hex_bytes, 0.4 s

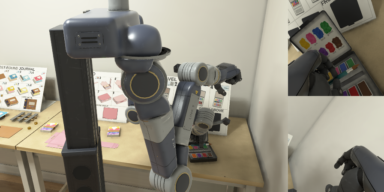R 295 299 820, 47 79 38, 61 -61 50, 25, tips 15 19 125, 15 75 125, 6 43 74, -10 40 66, -22 39 59. L 251 655 982, 5 100 1, 8 0 -100, 0, tips 18 -36 106, 19 -56 108, 7 -44 69, -9 -41 61, -22 -40 55. Base. Camera 695, -1 37 93, 100 2 0

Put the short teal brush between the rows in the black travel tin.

800800800800800800BC88008008008008008008008008008008008008008008007C18138958058077C3FFF800800800800800800800800800800800800800800800800800800
